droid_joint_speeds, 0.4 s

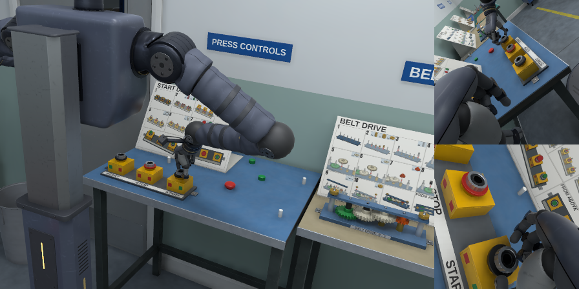R joints 12 60 -63 129 12 -47 37, 321 -155 60, 1 -1 -100, 77 64 0, 30, tips 15 16 107, 16 78 108, 7 43 74, -10 40 66, -21 39 60. L joints 32 72 -48 86 129 -81 -102, 398 359 171, -5 -26 -97, 16 95 -26, 19, tips 15 -23 125, 15 -70 125, 6 -43 74, -10 -41 66, -22 -39 59. Torso joints 789. Camera -843 -676 700, 88 30 -38, 36 -93 8

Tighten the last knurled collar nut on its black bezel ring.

[0.79, 0.12, -0.61, -0.25, 1.36, 0.49, -1.63, 0.69, 0.000, 0.000, 0.000, 0.000, 0.000, 0.000, 0.000, 0.000, 0.000, 0.000, 0.000, 0.000, 0.000, 0.000, 0.000, 0.00, 0.00, 0.00, 0.00, 0.00, 0.00, 0.00, 0.80, 0.000, 0.000, 0.000, 0.000, 0.000, 0.000, 0.000, 0.000, 0.000, 0.000, 0.000, 0.000, 0.000, 0.000, 0.000, 0.000]
